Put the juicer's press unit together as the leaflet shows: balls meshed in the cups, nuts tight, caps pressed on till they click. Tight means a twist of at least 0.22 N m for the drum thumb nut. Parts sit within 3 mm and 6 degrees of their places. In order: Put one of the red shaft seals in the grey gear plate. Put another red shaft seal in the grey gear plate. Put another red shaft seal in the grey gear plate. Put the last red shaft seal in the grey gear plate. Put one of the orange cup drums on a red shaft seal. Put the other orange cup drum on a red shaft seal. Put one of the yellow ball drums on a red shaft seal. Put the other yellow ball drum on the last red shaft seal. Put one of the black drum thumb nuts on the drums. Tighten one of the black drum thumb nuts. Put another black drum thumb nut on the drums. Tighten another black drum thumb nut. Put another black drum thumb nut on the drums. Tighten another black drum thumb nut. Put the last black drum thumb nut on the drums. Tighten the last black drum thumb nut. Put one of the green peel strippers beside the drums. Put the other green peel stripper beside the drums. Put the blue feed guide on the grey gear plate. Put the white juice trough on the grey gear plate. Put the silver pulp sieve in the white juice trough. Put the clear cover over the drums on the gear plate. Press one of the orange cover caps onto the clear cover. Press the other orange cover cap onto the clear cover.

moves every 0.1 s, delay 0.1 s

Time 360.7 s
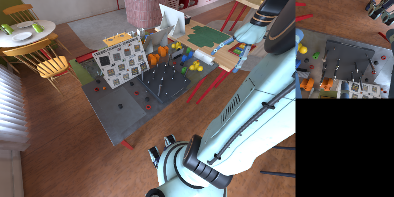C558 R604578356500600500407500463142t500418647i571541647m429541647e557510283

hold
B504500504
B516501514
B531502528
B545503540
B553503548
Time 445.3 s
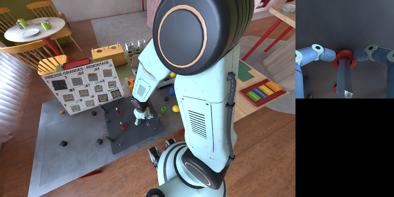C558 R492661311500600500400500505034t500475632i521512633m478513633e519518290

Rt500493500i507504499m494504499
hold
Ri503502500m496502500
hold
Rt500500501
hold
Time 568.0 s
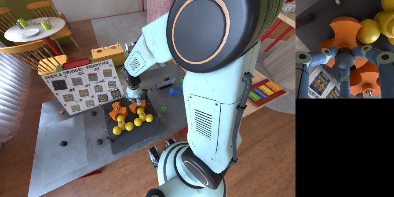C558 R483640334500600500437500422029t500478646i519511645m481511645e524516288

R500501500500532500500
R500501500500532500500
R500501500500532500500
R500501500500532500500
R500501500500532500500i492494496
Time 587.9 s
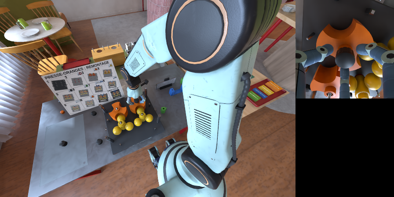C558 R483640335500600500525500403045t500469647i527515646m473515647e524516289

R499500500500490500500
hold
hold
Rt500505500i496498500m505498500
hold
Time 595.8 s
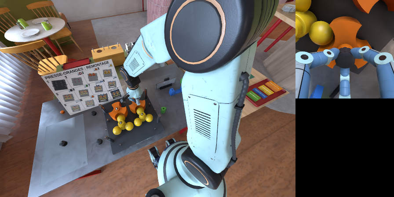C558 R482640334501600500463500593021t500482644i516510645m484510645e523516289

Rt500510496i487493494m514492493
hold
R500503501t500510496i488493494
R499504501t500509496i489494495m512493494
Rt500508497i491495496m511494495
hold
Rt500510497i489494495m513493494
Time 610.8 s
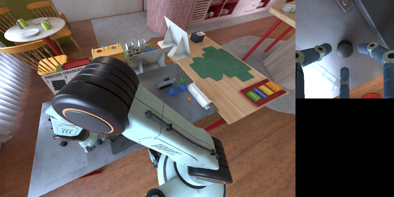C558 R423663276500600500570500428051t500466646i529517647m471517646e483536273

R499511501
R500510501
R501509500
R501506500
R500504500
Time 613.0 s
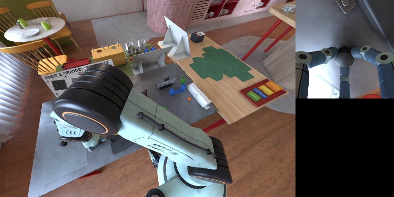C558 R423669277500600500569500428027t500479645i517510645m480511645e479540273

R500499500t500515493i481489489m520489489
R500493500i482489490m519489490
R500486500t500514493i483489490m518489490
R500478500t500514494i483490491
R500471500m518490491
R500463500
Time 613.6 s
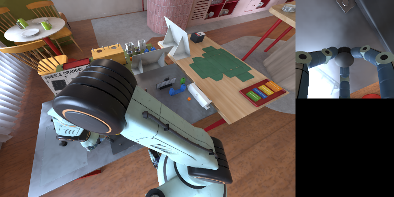C558 R423663277500600500570500428027t500479645i517510645m480511645e482536273

R500457500t500514494
R499453501
R498454502t500513494i484491491m516491491
R500455503i485491492m516491492
R503456504
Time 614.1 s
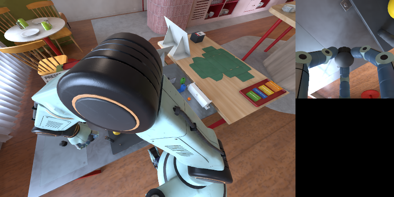C558 R423640277500600501570501428027t500478645i518510645m480511645e493526271

R512461508499501500500
R522470513
R532482518
R538494520
R540500521
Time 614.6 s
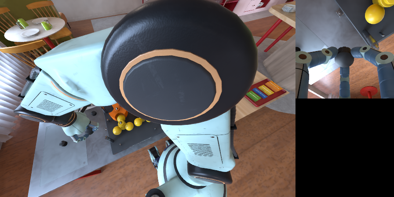C558 R432622283499600500569500427027t500478645i518510645m480511645e508517271

R540502522
R540501522
R539500522
R532504518501501499500
R524509514
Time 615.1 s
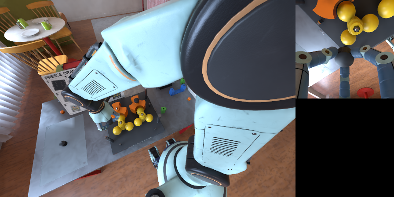C558 R454622294499600499569500427027t500478645i518510645m480511645e523511272

R514513508
R506515502
R501510499
hold
R500500500
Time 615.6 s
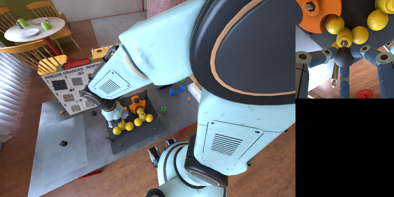C558 R461628298500600500568500427027t500478645i518510645m480511645e525511273

hold
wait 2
R500501500
R500503500
R500505501
R500506501
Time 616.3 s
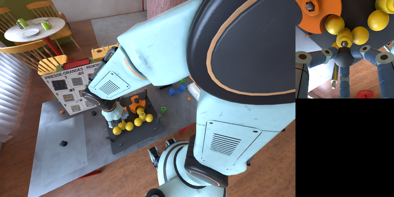C558 R461629298500600500568500427027t500478645i518510645m480511645e524511273

R500506500
R500505500
R500505500
R500505500
R500505500
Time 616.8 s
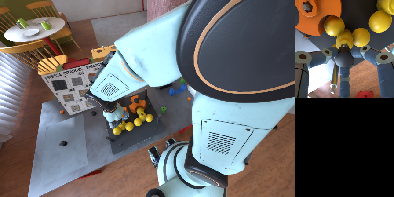C558 R461632298500600500568500427027t500478645i518510645m480511645e522512274

R500506500
R501506500
R501504500
R500502500
hold
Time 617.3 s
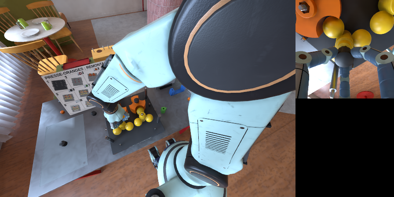C558 R462635298500600500568500427027t500478645i518510645m480511645e521512275

R500501500
R500502500
R500502500
R500502500
hold
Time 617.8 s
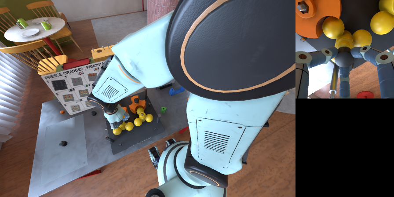C558 R462635298500600500568500427027t500478645i518510645m480511645e520512276

R500501501
R499501501
R499502500
R500502500
hold
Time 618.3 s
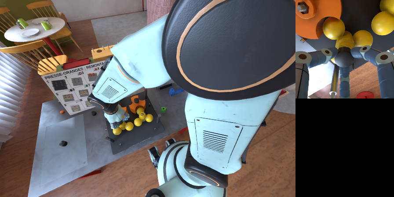C558 R461636298500600500568500427027t500478645i518510645m480511645e520513276

R501501500
R500502500
R500502500
R500500500
hold
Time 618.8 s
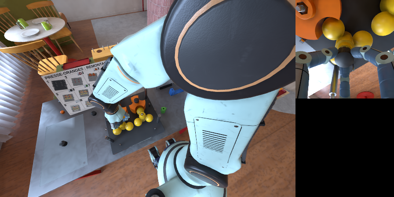C558 R461637299500600500568500427027t500478645i518510645m480511645e519513276

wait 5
R500500499
R501500498
Ri485492493m516490492
hold
hold
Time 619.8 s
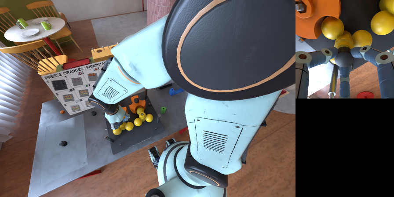C558 R462637298500600500568500427027t500478645i518510645m480511645e520513276

R500501500
hold
R500502500
hold
R500502500
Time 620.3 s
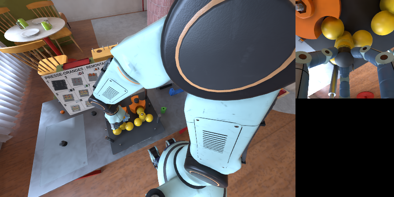C558 R462637298500600500568500427027t500478645i518510645m480511645e519513276

R500502500i486492493m515491492
hold
R500501500
R500501500
R500502500
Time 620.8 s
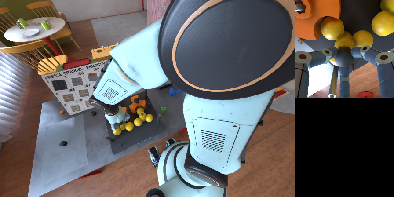C558 R462638298500600500568500427027t500478645i518510645m480511645e519513276

hold
R501501500
R501502500
hold
R500500500
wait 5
R501500500500501500500t500512495i487492494m515492493
R501500500500506500500t500511495i489493495m513493494
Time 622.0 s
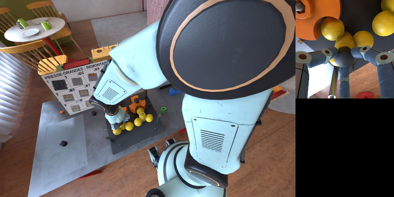C558 R461638298500600500568500427027t500478645i518510645m480511645e518513276

R501501500500512500500t500510495i490493495m512493494
R501501500500519500500t500509496i491494496m511493495
R500501500500525500500i491495496m510493495
R500501500499530500500
R501500500499534500500t500508497m509494496
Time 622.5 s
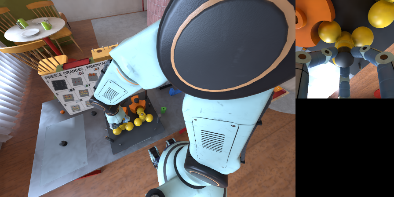C558 R462638298500600500546500411028t500478645i518510645m480512645e518513276

R501501500500536500500i492495497
R500501500500537500500
R500500500500535500500
R500501500500535500500
R500501500500536500500
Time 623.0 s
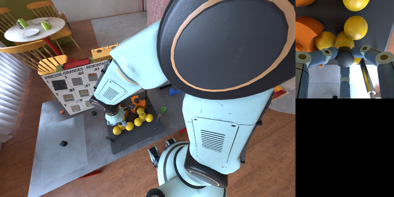C558 R462638298500600500481500402028t500478645i518510646m480512645e518513276

R500501500500536500500
R500501501500535500500
R501500501500535500500
R501500501500536500500
R500501501500536500500t500507497i491495496m508492496
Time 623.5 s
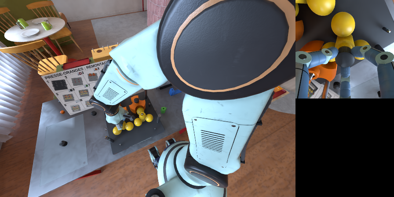C558 R462638298500600500424500435028t500479645i519510646m480513645e519513276

R500501501500536500500
R500501501500536500500
R501501501500536500500
R501500501500535500500i490496495m507492496
R501500501500535500500
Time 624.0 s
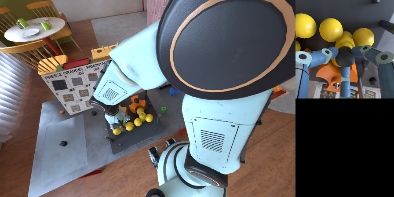C558 R461639298500600500400500498028t500479645i519511646m481513645e518513276

R501501501500536500500
R501501501500536500500i489495496
R501501501500536500500
R501501501500536500500
R501500501500535500500
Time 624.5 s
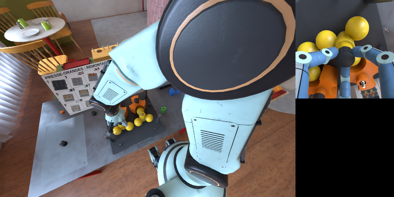C558 R461639298500600500421500561028t500479645i519511645m481512645e518513276

R501500501500535500500
R501501501500535500500
R501501501500536500500
R502501501500536500500
R502501501500536500500
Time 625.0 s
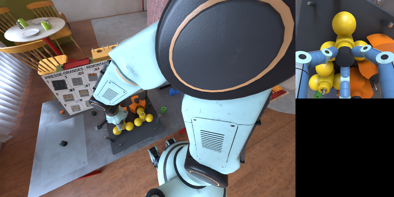C558 R461639298500600500476500597028t500478645i519511646m481512645e518513276

R502500501500535500500
R502500500500535500500
R502501500500536500500i489497496m506493497
R502501500500536499500
R502501500500535499500
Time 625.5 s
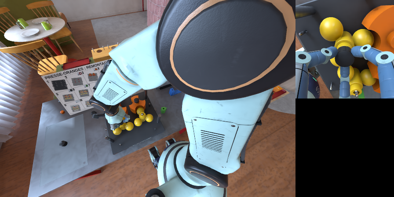C558 R461639298499600501543500590028t500478645i519510646m481511645e518513276

R502501500500536500500
R502500500500535500500
R502500500500536500500
R501501500500535500500
R501501500500532500500
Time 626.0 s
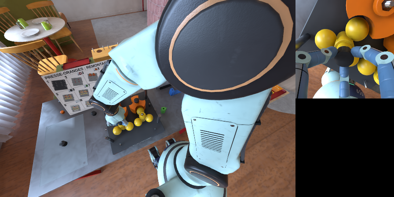C558 R461639298500600501590500544028t500477645i518510645m480511645e518513276

R501501499500528500500
R501501499500521500500
R501500500500515500500m508495497
R501500500499509500500
hold
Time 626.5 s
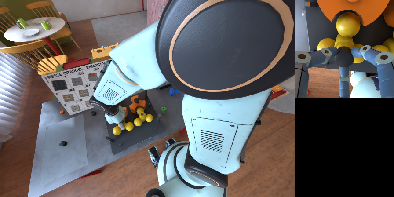C558 R461639298500600501600500498028t500477645i518510645m480510645e518513276

hold
Rt500506498i493497497m506496497
R501501499t500502499i498499499m502499499
Rt500499500i501501500m499501500
Rt500497500i503502500m497502500
Rt500495500i504503500m495503500
Rt500494501i507504501m495503501
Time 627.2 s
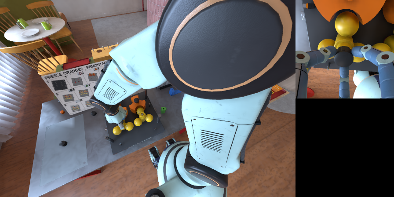C558 R462639298500600500600500495033t500475646i520511646m478512645e518514277

hold
Rm498502501
hold
hold
R499500500500498500500
R499500499501491500500
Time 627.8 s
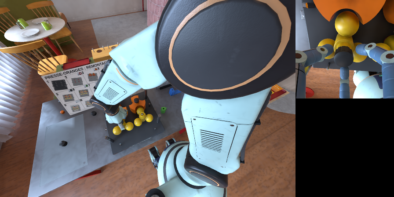C558 R462639298500600500600500496045t500469647i526515646m474515646e518514277

R499500499501482500500
R500500500500472500500
R501500501500464500500
R501500501500456500500
R500500500500450499500
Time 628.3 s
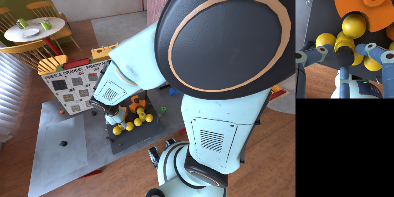C558 R461639298500600500593500536045t500469647i526515646m474515646e518514276

R500500500500448499500
R500500499500447500500
R500500500500447500500
R500499500500448500500
R499500500500449500500
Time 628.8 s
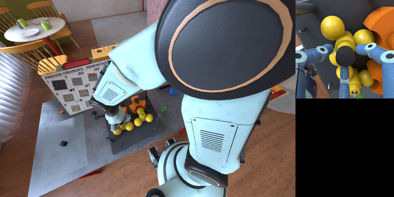C558 R461639298500600501522499598045t500469647i526515646m474515646e518514276

R500500500500447500500
R500500500500447500500
R500500500500448500500
R500500500500448500500
R500500500500447499500
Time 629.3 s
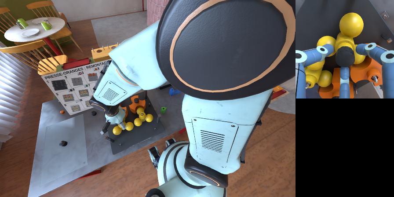C558 R461639298499600501431499572045t500469647i526515646m474515646e518513276

R500500500500447499500
R500501500500448500500
R500501500500448500500
R500500500500448500500
R500500500500448500500
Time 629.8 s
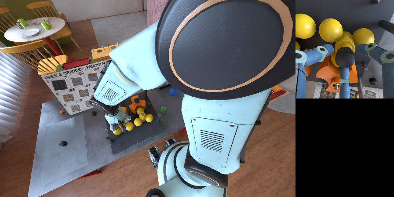C558 R461639298500600500402500481045t500469647i526515646m474515646e518514276

R500500500500448500500
R500500500500448500500
R500500500500447500500
R500500500500447500500
R500500500501449500500
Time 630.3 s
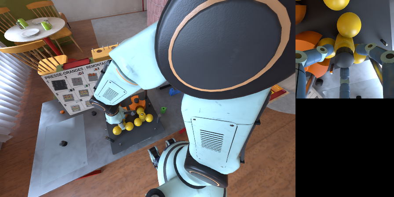C558 R461639298500600499463499407045t500469647i526515646m474515646e518514277

R500500500501448500500
R500500499500448500500
R500500500500452500500
R499500500500460500500
R500500500500469500500
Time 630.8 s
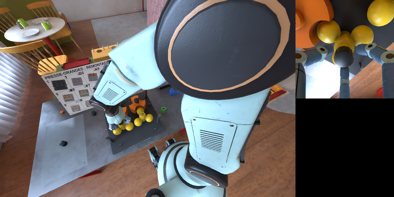C558 R461639298500600500555500416045t500469647i526515646m474515646e518514277

R500500500500477500500
R500500500500487500500
hold
hold
Rt500505500i496498500m504498500
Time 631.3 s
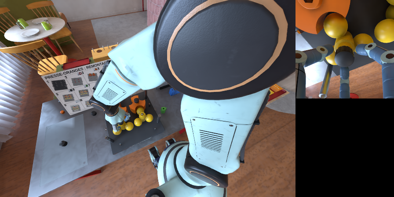C558 R461639298500600500581500441045t500469647i526515646m474515646e518514277

hold
Rt500505500i496498500m504498500
Rt500504500i496498500m504498500
Rt500503499i496498499m503498499
Rt500507498i492496497m508496497
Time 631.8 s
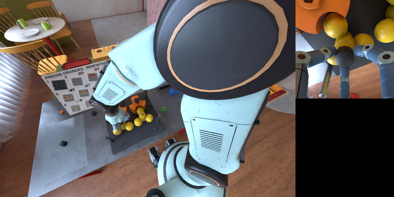C558 R461639298500600500581500441033t500475647i522512646m478513646e518514277

Rt500509496i490494495m510494495
Rt500507497i492495496m507496497
Rt500505498i495497498m504497499
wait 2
R500500500500504500500
R500500500500510500500
